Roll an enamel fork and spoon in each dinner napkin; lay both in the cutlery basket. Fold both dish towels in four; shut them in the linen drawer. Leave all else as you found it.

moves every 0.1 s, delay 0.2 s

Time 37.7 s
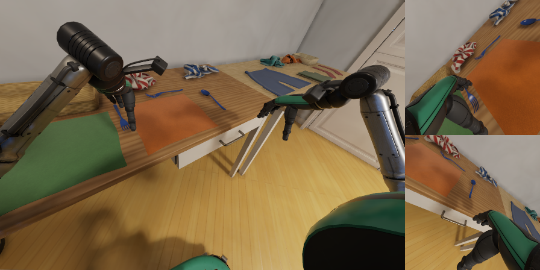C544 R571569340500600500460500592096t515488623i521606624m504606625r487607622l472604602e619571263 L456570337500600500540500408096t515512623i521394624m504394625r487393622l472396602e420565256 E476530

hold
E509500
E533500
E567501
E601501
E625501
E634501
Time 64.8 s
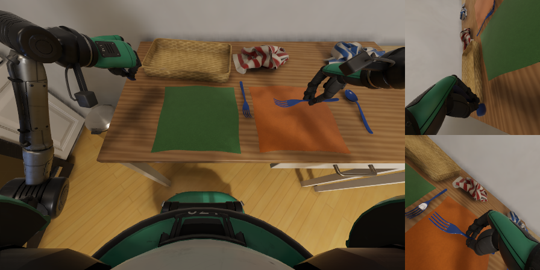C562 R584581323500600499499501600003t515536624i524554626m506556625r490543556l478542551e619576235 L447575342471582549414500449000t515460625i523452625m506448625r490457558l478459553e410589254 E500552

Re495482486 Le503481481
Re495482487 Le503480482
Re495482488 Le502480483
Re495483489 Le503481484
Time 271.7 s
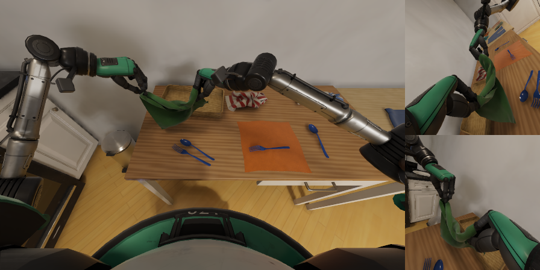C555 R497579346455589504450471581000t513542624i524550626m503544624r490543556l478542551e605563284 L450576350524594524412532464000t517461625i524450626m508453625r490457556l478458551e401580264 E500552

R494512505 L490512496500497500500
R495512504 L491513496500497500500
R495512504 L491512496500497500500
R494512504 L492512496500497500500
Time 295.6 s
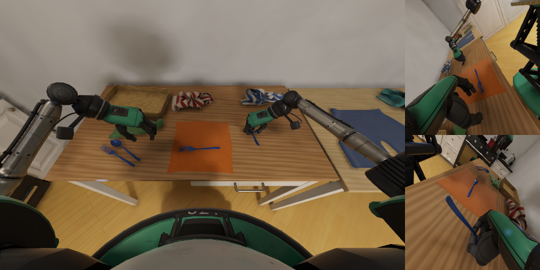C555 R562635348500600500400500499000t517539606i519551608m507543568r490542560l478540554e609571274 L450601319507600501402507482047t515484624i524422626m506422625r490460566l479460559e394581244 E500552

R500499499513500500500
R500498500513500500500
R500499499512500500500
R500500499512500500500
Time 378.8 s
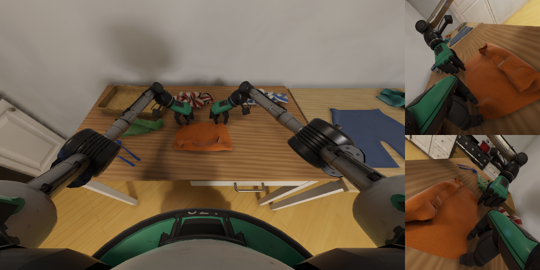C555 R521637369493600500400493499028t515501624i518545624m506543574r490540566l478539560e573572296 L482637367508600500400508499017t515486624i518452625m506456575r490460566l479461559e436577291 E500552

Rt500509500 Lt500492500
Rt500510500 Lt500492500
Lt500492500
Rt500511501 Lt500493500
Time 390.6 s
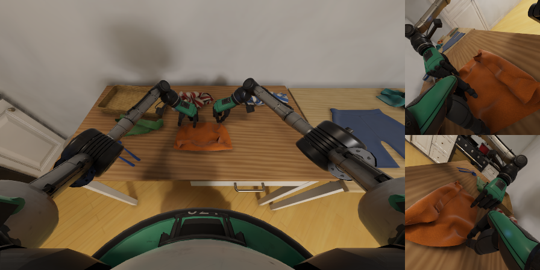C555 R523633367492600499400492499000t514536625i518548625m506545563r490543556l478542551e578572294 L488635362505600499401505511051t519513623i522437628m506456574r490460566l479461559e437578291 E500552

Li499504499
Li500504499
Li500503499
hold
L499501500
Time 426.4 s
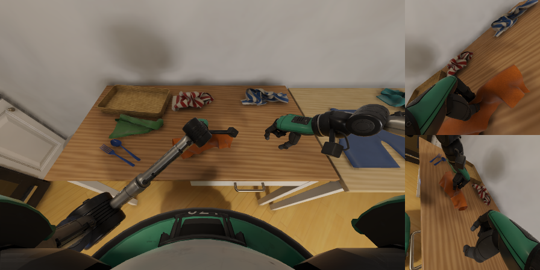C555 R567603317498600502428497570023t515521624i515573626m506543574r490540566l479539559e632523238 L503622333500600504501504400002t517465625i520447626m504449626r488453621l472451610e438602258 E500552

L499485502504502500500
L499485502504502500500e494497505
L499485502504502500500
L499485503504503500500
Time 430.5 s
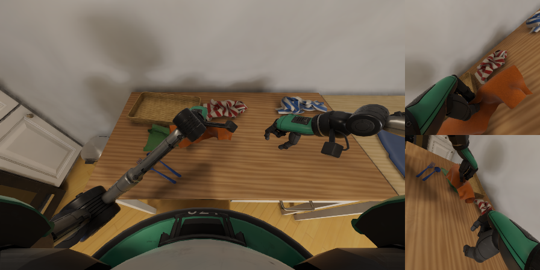C555 R567603317498600502428497570023t515521624i515573626m506543574r490540566l479539559e632523238 L501607337502598518492518402002t517465625i520447626m504449626r488453621l472451610e434600261 E500552

L476498526504502499500
L476497526504501499500
L477497526504501500500
L477497526504501500500
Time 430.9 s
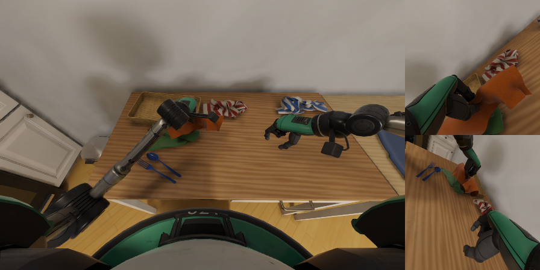C555 R567603317498600502428497570023t515521624i515573626m506543574r490540566l479539559e632523238 L491607348503597523490523403002t517465625i520447626m504449626r488453621l472451610e427597262 E500552

L477498526504502499500
L477498525504502499500
L477498525504501500500
L477497525504501500500
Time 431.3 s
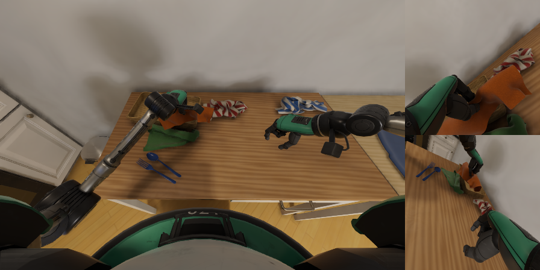C555 R567603317498600502428497570023t515521624i515573626m506543574r490540566l479539559e632523238 L482606359504596528488528405002t517465625i520447626m504449626r488453621l472451610e422595264 E500552

L476497527504501499500
L477498527504502499500
L478499527504502499500e491490509
L480500527504501500500e493490509
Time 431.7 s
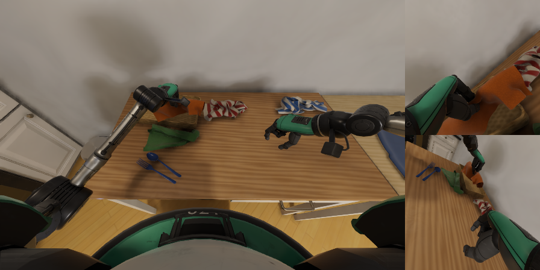C555 R567603317498600502428497570023t515521624i515573626m506543574r490540566l479539559e632523238 L472605370505594533486533407002t517465625i520447626m504449626r488453621l472451610e418592266 E500552

L484501527503501500500
L487502526503501499500
L490503526503501499500
L491503527504501499500
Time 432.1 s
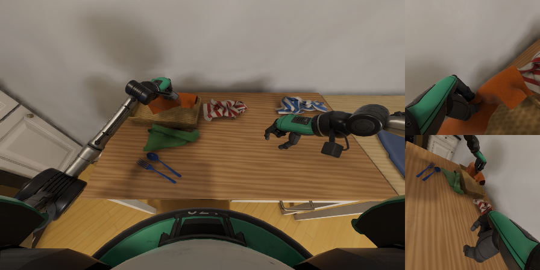C555 R567603317498600502428497570023t515521624i515573626m506543574r490540566l479539559e632523238 L464605382506593537485538409002t517465625i520447626m504449626r488453621l472451610e415588270 E500552

L493503527
L493504526503501500500
L493504526504501500500
L494505524504501499500
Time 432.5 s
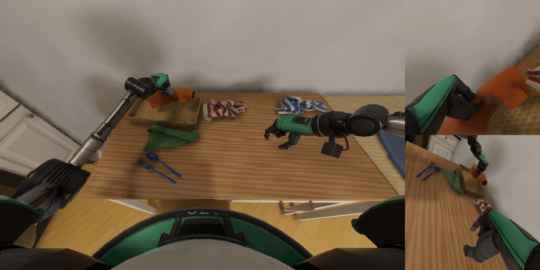C555 R567603317498600502428497570023t515521624i515573626m506543574r490540566l479539559e632523238 L460607393508591541484541410002t517465625i520447626m504449626r488453621l472451610e418585275 E500552

L495505522503501499500
L495506520503500500500
L496507517502500500500
L498508513
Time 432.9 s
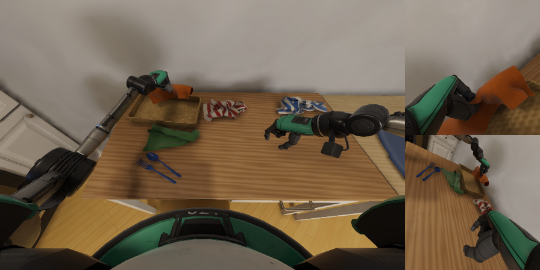C555 R567603317498600502428497570023t515521624i515573626m506543574r490540566l479539559e632523238 L457609403509589544483545413001t517465625i520447626m504449626r488453621l472451610e421582281 E500552

L499509509
L499510506
L499511505
L500510504
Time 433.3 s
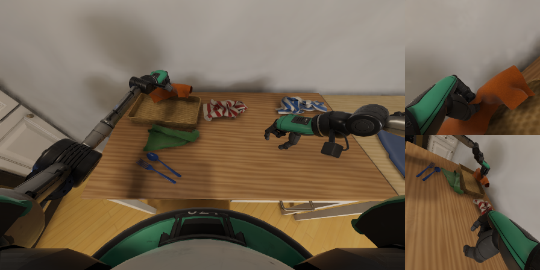C555 R567603317498600502428497570023t515521624i515573626m506543574r490540566l479539559e632523238 L456612409509589546482547413001t517465625i520447626m504449626r488453621l472451610e424580285 E500552

L501507502
hold
hold
hold
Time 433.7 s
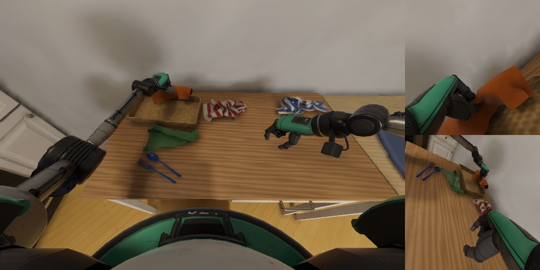C555 R567603317498600502428497570023t515521624i515573626m506543574r490540566l479539559e632523238 L456617411509588546482547413001t517465625i520447626m504449626r488453621l472451610e426579287 E500552

hold
hold
L499499500
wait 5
L500503499
L500507499
L500510498
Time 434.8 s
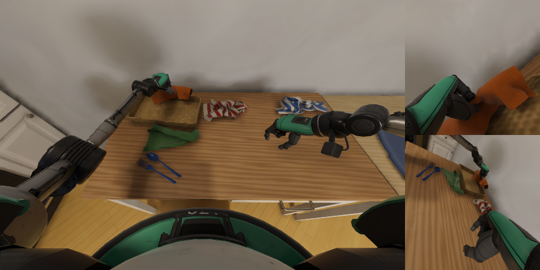C555 R567603317498600502428497570023t515521624i515573626m506543574r490540566l479539559e632523238 L456617411509588546483547413001t517465625i520447626m504449626r488453621l472451610e426579287 E500552

L499509498
L499509498
L499509497
L499509495502500499500
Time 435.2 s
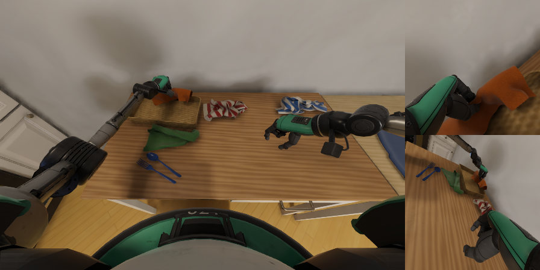C555 R567603317498600502428497570023t515521624i515573626m506543574r490540566l479539559e632523238 L456620410509588546482547413001t517465625i520447626m504449626r488453621l472451610e427580286 E500552

L499508494504500499500
L498508493504500499500
L498508492504500499500
L499508492504500499500
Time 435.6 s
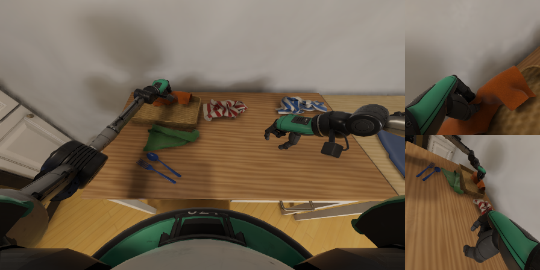C555 R567603317498600502428497570023t515521624i515573626m506543574r490540566l479539559e632523238 L455624409510587548483549415001t517465625i520447626m504449626r488453621l472451610e427582284 E500552

L499507492504500500500
L500506492
L500506492
L500505492
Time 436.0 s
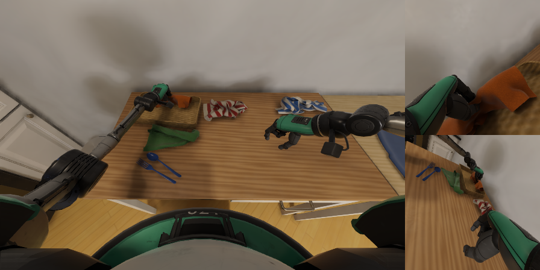C555 R567603317498600502428497570023t515521624i515573626m506543574r490540566l479539559e632523238 L455627406510584553483554417001t517465625i520447626m504449626r488453621l472451610e426586280 E500552

L499506492
L498505492
L498505491
L499505490
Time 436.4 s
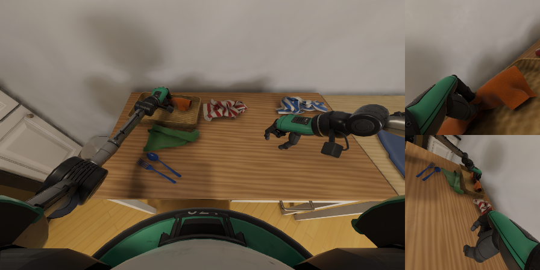C555 R567603317498600502428497570023t515521624i515573626m506543574r490540566l479539559e632523238 L455630403510584553483554418001t517465625i520447626m504449626r488453621l472451610e426588277 E500552

L499506490
L499505490
L499505491
L499503494
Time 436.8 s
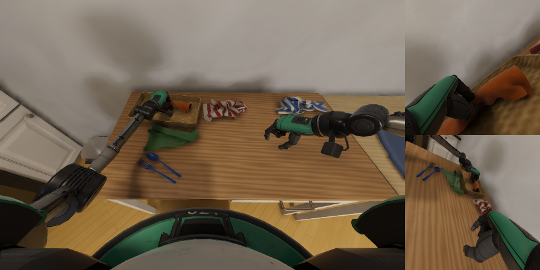C555 R567603317498600502428497570023t515521624i515573626m506543574r490540566l479539559e632523238 L454632399510584553483554418001t517465625i520447626m504449626r488453621l472451610e425591273 E500552

hold
hold
hold
hold
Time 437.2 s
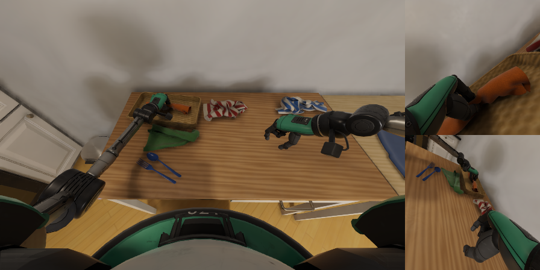C555 R567603317498600502428497570023t515521624i515573626m506543574r490540566l479539559e632523238 L454634397510584553483554418001t517465625i520447626m504449626r488453621l472451610e425592270 E500552

hold
hold
L500499499500500499500
hold
L500500500
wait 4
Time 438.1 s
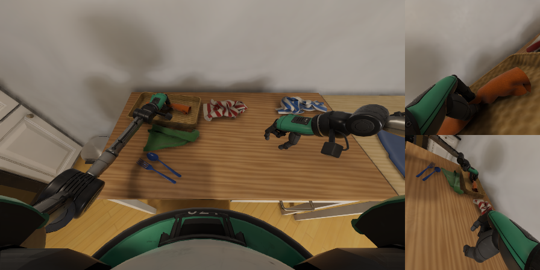C555 R567603317498600502428497570023t515521624i515573626m506543574r490540566l479539559e632523238 L454634397511584553483555418001t517465625i520447626m504449626r488453621l472451610e424592271 E500552

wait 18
L500501498
L500503496
L500504496
L500503496
L499502497
Lm500509496
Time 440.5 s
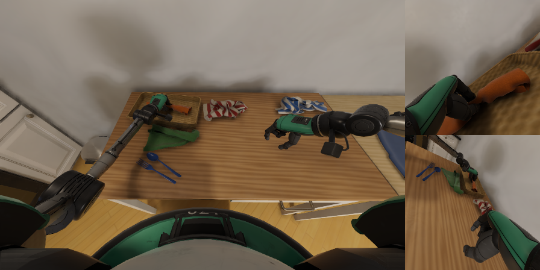C555 R567603317498600502428497570023t515521624i515573626m506543574r490540566l479539559e632523238 L454635395511584554483555418001t517465625i520448626m504449626r488453621l472451610e424593270 E500552

hold
L500501500
Li500516494
hold
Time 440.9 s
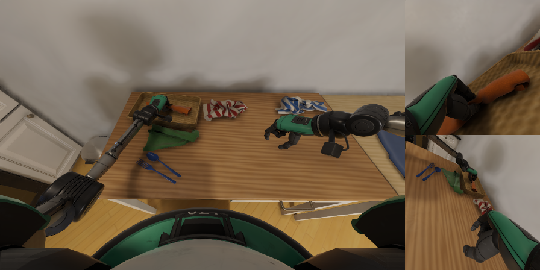C555 R567603317498600502428497570023t515521624i515573626m506543574r490540566l479539559e632523238 L454635395511584554483555418001t516465625i520448626m503449626r488453621l472451610e424593269 E500552

L500500501498500500500t501482493i500510496m502503497r500497500l499496500
L500499501496500501500t499498498i499494500m501489500r499485501l498485501
L500498501495500501500t498511499i499482500m500477501r499474502l499476501
L500497501496500501500t499514500i499478501m501482500r500480501l501480500
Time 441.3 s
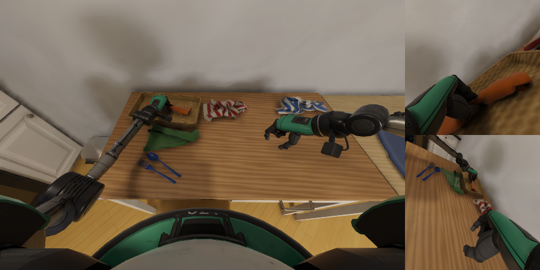C555 R567603317498600502428497570023t515521624i515573626m506543574r490540566l479539559e632523238 L454635395511584553483554417001t517466625i523449626m503449627r488452621l472451609e424593269 E500552

L500496501495500501500t499516501i499481499m501487499r501491499l502488499
L500497500494500501500t499511500i499491498r501496499l502495499
L500497500494500501500t499509500
L500497500494500501500
